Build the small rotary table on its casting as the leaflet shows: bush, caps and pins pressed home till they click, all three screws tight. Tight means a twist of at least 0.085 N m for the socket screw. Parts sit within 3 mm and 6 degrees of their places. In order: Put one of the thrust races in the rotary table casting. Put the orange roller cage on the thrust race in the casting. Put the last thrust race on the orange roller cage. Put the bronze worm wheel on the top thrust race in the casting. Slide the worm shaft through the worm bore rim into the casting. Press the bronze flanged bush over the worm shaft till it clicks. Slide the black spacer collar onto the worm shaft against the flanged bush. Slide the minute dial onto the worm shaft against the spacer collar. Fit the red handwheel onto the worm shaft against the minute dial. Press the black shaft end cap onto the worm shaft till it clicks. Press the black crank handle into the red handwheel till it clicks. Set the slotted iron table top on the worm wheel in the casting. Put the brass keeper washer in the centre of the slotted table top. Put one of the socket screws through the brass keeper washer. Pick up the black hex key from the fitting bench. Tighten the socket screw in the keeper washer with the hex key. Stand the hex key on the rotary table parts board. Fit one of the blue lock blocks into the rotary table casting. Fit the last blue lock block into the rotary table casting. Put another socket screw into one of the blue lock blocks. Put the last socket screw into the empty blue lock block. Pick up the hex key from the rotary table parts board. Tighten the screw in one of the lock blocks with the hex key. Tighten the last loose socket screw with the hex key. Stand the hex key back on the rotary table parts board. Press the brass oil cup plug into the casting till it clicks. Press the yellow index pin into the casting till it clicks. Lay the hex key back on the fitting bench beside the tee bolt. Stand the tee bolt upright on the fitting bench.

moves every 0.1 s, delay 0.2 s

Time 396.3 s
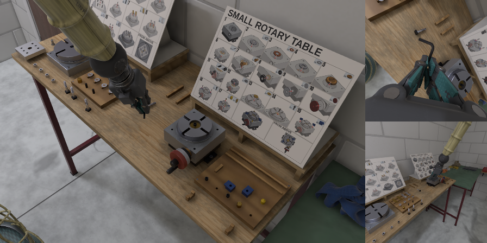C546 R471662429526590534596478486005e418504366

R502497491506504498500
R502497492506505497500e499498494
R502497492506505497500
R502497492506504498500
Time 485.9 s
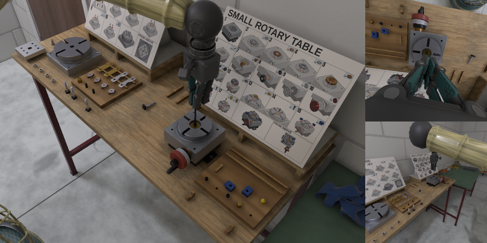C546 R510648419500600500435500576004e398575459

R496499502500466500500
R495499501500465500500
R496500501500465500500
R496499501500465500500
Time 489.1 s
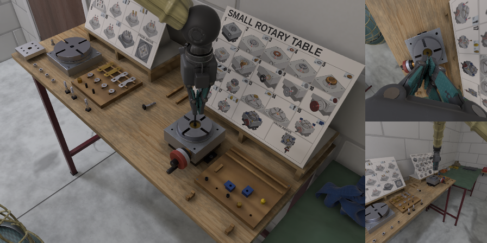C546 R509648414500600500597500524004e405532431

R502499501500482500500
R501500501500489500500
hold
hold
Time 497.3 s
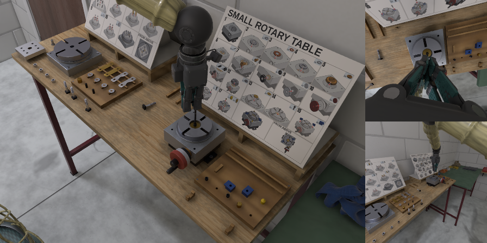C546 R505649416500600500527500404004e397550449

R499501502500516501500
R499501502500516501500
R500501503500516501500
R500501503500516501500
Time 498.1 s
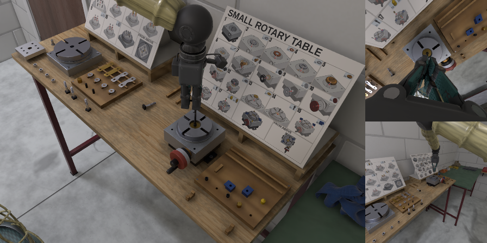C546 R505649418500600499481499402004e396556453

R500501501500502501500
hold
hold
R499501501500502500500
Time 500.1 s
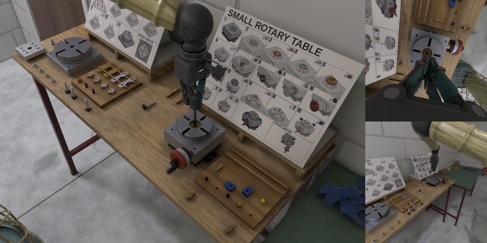C546 R506650419500600501425501434004e395562456

R500501501500511500500
R500501501500514500500
R500501501500515500500
R501501501500516501500
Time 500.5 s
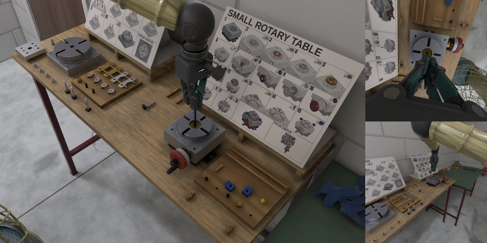C546 R506650420500600500419500442004e395563457

R502501501500516501500
R501501501500516500500
R501501501500516500500
R501501500500516500500
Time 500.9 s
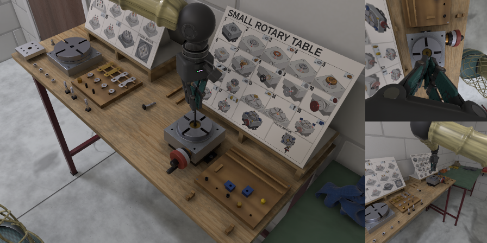C546 R507650420500600500407500462004e396565458

R501501500500512501500
R501501500500508501500
hold
hold
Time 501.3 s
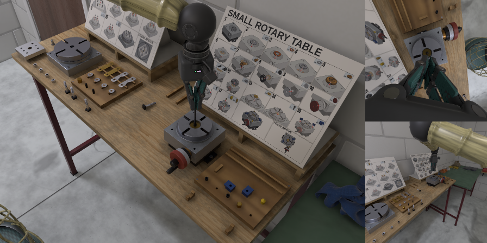C546 R507650420500600500401500483004e396567458

R499501500499503500500
R500501500499507500500
R500501499500511500500
R501501499500514501500
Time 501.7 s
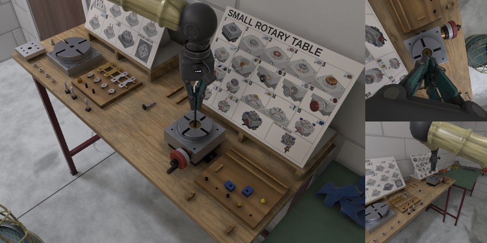C546 R508650420500600500401500488004e396568458

R501501499500516501500
R502501500499516501500
R501501499499516500500
R500501500499516500500
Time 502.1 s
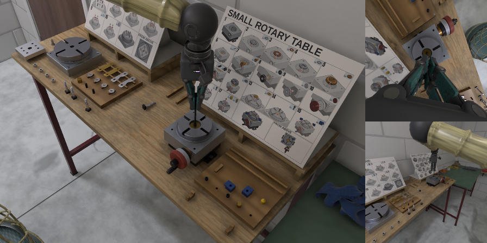C546 R508650420500600501400500508004e396569458

R500501499500516500500
R501501499500515501500
R501501499500513501500
R500501500499509501500
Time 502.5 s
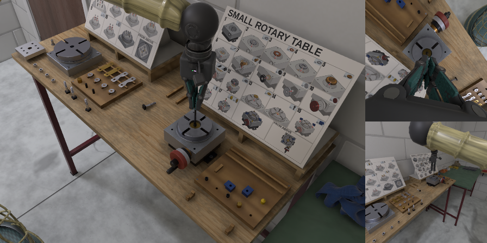C546 R509650420501600500405501531004e396571459

hold
hold
R500501500500503501500
R500501500500507501500
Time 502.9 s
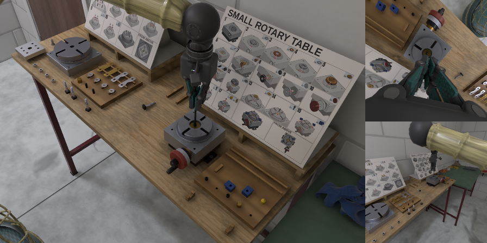C546 R509650420500600500410500544004e397572459

R500501499500511501500
R500501499500514500500
R500501499500515500500
R501501499500516501500
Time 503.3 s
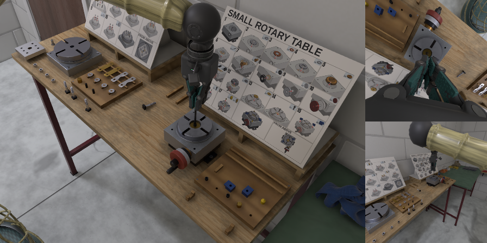C546 R510650420500600500415500552004e397573459

R500501499500516501500
R501501499500516501500
R500501499500516501500
R500501499500515501500
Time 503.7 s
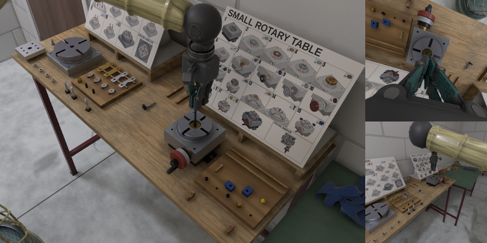C546 R510650419500600500429500571004e398574460

R499501499500512500500
R499501499500509500500
hold
hold
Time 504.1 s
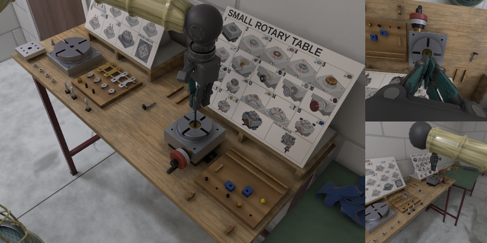C546 R511650419500600500446500584004e398576460

R499501500500503501500
R499501500500506501500
R500501500500510501500
R500501500500514501500
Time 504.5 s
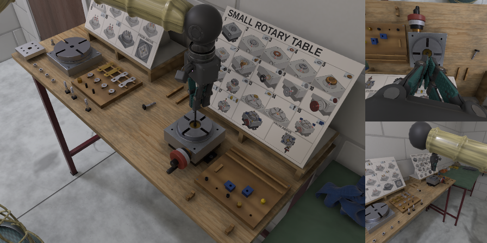C546 R511650419501600500451500587004e398576460

R500501499500516501500
R499501499500516500500
R499501499500516500500
R500501499500516501500
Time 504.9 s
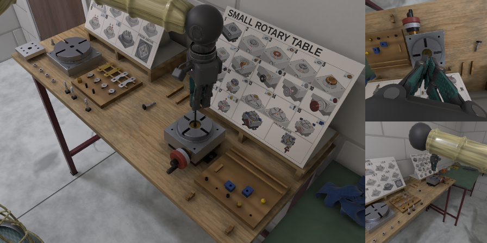C546 R511650418500600500468500595004e399577460

R500501499500516501500
R499501499500515500500e501507502
R499501500500512500500
R499501500500508500500
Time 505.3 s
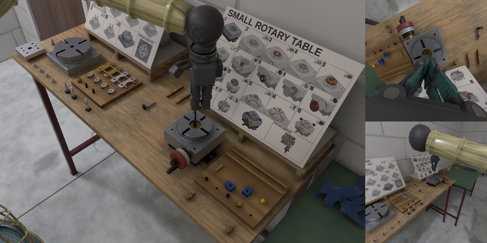C546 R511650417500600500492500600004e399579460

hold
hold
R500501501500501501500
hold
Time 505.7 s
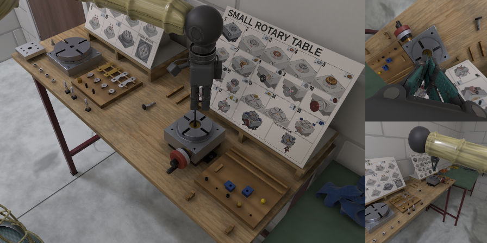C546 R511650417500600500505500600004e399580461

hold
R499501500501499500500
R499500500
R499499501500498500500
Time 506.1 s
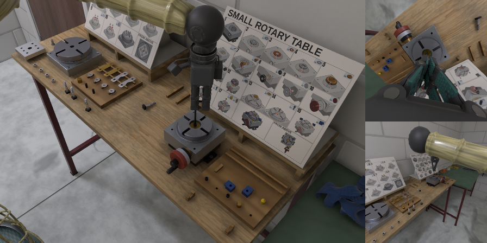C546 R511650417500600500506500600004e400580461

R499498501500497500500
R499497502500496500500
R500496502500497501500
R500496501500497501500
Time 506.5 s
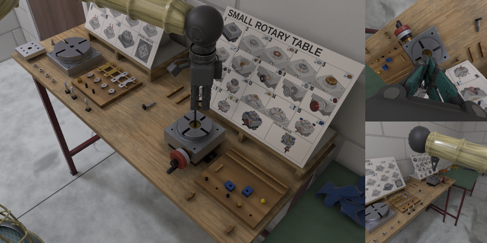C546 R511650417500600500503500600004e399580461

R500497500501497500500
hold
R500498500500499500500
hold
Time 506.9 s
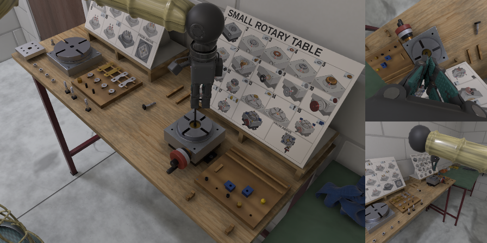C546 R511648418500600500498500600004e399579460

R500499499
hold
hold
hold
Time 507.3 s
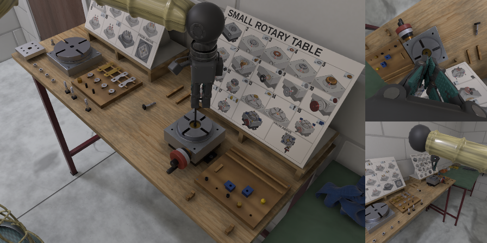C546 R511648417500600500497500600004e400579460

hold
R499500502
hold
hold
hold
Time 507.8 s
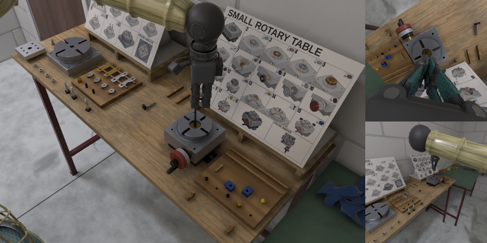C546 R511648418500600500497500600004e399579460

R500500501500496500500
R500500501500491500500
R499499502500484500500
R499499503500477500500
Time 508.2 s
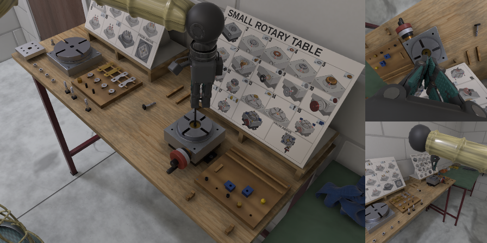C546 R511648418500600500493500600004e399579460

R499499503500471500500
R498500504500467500500
R497500504500466500500
R497499503500466500500
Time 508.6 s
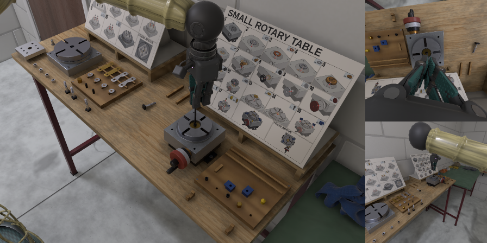C546 R511648419499600500456500590004e399577460

R497499502500466500500
R496500502500466500500
R496499501501465500500
R496499502500465500500
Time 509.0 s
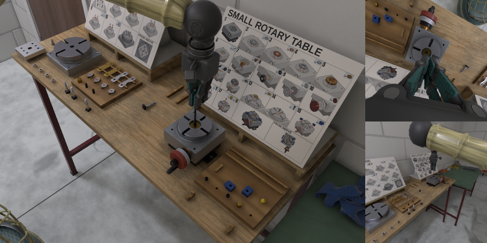C546 R510648420499600500417500556004e398573459

R496499501500465500500e496494499
R495499501500465500500
R495500500500465500500
R496499499500465500500
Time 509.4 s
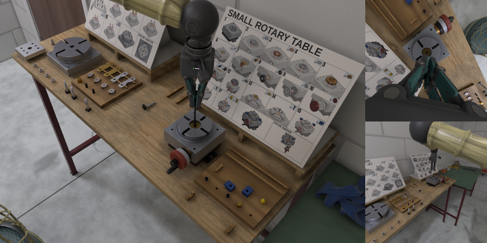C546 R508648421500600500400500507004e396569459

R496499498500466500500
R496500498500466500500
R497500498500465500500
R497499498500466500500
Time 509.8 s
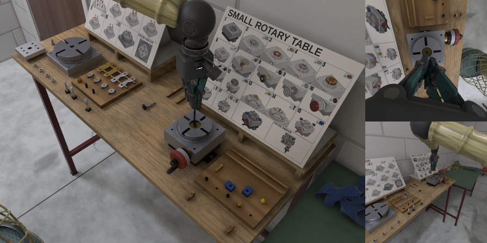C546 R506648420500600500411500455004e395565458

R497499497500465500500
R497499497500465500500
R498499497500465500500
R498500497500465500500
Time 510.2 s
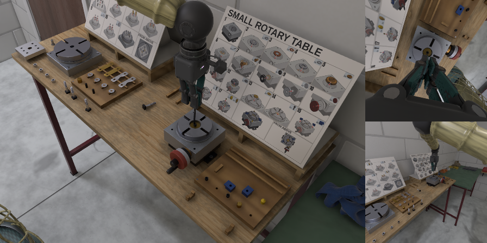C546 R505648419500600500446500416004e395560455

R499499496500466500500
R500499495501466500500
R500499495501465500500
R500499497500466500500
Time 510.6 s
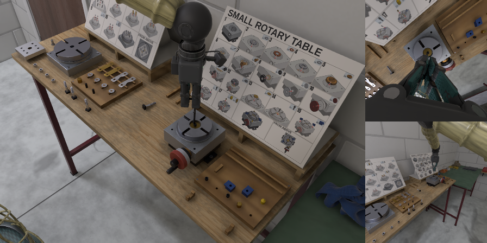C546 R505648418500600500495500400004e395554452

R501499497500465500500
R501499497500465500500
R502499497500465500500
R502499497500466500500
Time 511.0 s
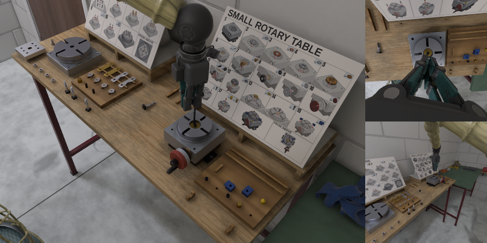C546 R505648416500600500547500412004e397547447

R503500497500466500500
R503500499500466500500
R503500498500465500500
R503499499500465500500
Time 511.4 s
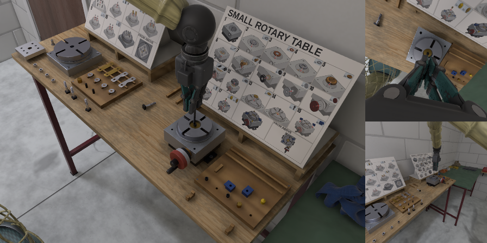C546 R506648415500600500585500447004e400541442

R503499500500466500500
R504499500500465500500
R504499500500465500500
R503499500501466500500
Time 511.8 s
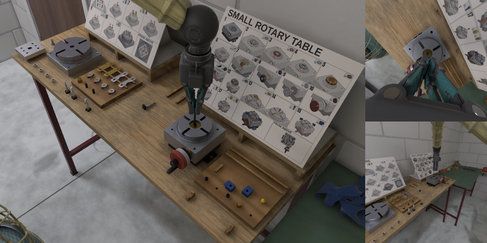C546 R508648415500600500600500497004e403535435

R503499501501470500500
R502499502500474500500
R501499502500481500500
R500500501500489500500
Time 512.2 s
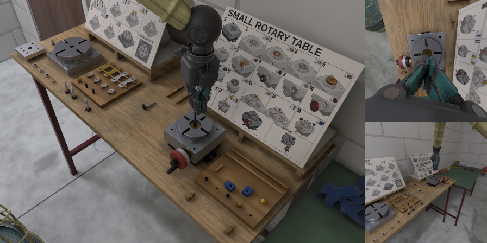C546 R510648415499600500590500544004e407529427

R500500500500495500500
hold
hold
hold
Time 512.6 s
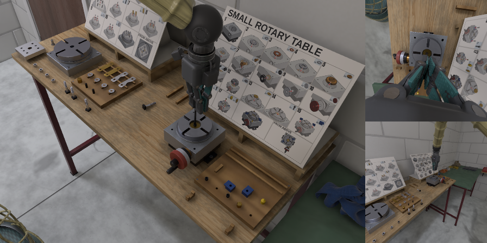C546 R510648415499600500582500557004e408528425

hold
hold
R499500499
hold
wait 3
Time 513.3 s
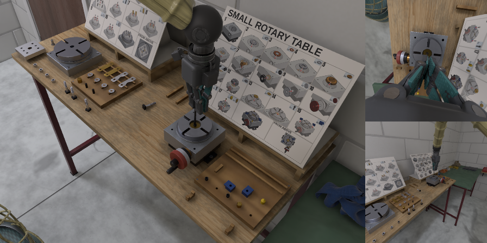C546 R510648415499600500582500557004e408527424

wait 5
R500500500
hold
R500501500
hold
R499501500
R499501500
R500501500
